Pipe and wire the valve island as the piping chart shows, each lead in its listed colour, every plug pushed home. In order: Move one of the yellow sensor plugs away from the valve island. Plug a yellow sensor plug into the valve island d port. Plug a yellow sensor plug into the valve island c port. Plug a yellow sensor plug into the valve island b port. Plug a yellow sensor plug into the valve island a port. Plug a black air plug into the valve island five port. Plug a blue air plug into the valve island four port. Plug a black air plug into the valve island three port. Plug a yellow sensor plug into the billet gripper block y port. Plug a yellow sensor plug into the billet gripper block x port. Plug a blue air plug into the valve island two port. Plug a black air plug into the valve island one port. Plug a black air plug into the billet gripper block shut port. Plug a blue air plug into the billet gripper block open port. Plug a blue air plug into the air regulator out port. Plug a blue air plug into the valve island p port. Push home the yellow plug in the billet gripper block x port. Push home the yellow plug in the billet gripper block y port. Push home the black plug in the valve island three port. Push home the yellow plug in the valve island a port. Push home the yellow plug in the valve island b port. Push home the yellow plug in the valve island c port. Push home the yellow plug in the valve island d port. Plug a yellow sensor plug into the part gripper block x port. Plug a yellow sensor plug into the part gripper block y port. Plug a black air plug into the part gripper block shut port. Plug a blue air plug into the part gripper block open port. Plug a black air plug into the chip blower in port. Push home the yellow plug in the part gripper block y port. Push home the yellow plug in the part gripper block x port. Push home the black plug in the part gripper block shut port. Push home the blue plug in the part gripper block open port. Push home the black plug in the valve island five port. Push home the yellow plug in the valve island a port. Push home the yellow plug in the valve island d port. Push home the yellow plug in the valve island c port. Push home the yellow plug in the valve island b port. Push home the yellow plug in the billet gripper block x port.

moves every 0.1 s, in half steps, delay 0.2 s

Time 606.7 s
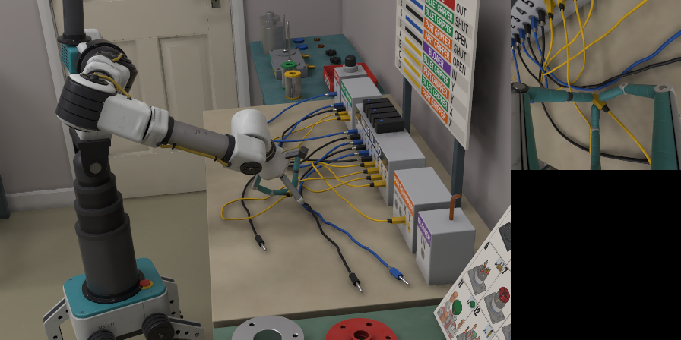C527 R513720638536584540449554433012t500488665i512506666m488506666e409625576

R483514479501490498500
R481522478503490499500
R484528484501492498500t500506497i488495494
R489530491501494498500t500504498i491496496m509497496
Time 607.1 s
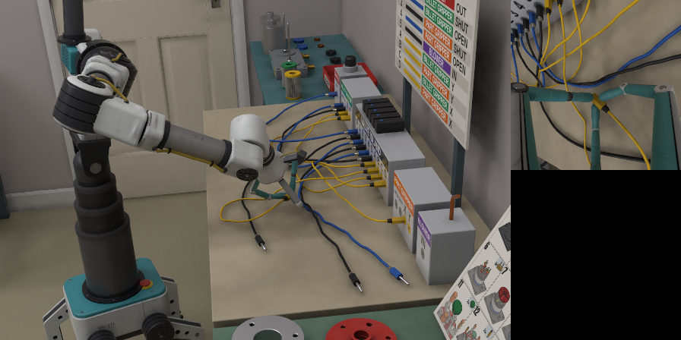C527 R511722636535584542452554431012t500488665i512506666m488506666e407626576

R494524498t500502500i497499499m503499499
R497518501t500499500i500500501m499500500
Rt500498500i501501500m499501500
Ri502501500m498501500
